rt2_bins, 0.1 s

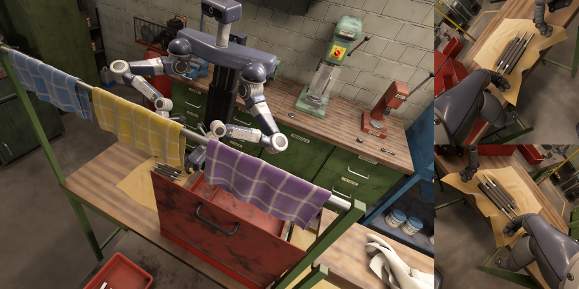R 425 -80 17, -6 -2 -100, 95 31 -6, 53, tips 15 13 124, 24 80 125, 7 81 125, -10 40 66, -21 39 59. L 430 123 17, -6 2 -100, -93 37 6, 53, tips 15 -13 124, 23 -80 125, 6 -81 125, -10 -40 66, -22 -39 59. Base. Camera 1132 448 873, -71 -24 -66, -44 89 15

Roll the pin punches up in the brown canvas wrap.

0 128 128 128 128 128 128 118 128 128 128 128 128 128 128 128 128 128 128 128 128 128 128 128 127 128 128 128 128 121 128 128 128 129 128 128 128 128 128 128 128 128 128 128 128 128 128 128
